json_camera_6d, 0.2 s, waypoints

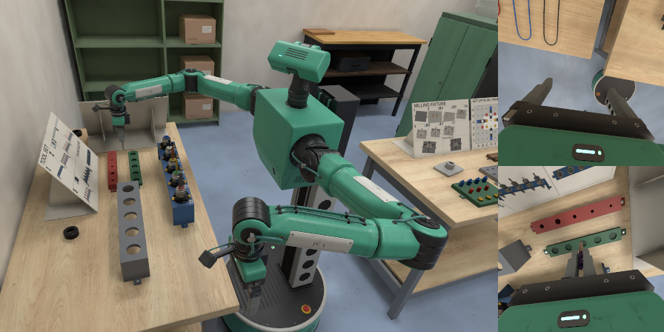R -578 -126 1509, -9 82 56, -24 -56 79, 9. L -15 277 760, -9 82 56, -34 -55 76, 110. Base. Camera 960, 9 -83 -56
{"right": {"position": [-0.578, -0.126, 1.509], "rotation": [-0.965, 0.063, -0.254, -0.244, -0.562, 0.790], "gripper": 0.009}, "left": {"position": [-0.015, 0.277, 0.760], "rotation": [-0.936, 0.126, -0.330, -0.343, -0.552, 0.760], "gripper": 0.110}, "base": [0.000, 0.000, 0.000]}

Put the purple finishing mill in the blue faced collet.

{"right": {"position": [-0.529, -0.151, 1.516], "rotation": [-0.959, 0.086, -0.270, -0.270, -0.559, 0.784], "gripper": 0.000}, "left": {"position": [-0.015, 0.277, 0.760], "rotation": [-0.935, 0.125, -0.331, -0.343, -0.551, 0.761], "gripper": 0.110}, "base": [0.000, 0.000, 0.000]}
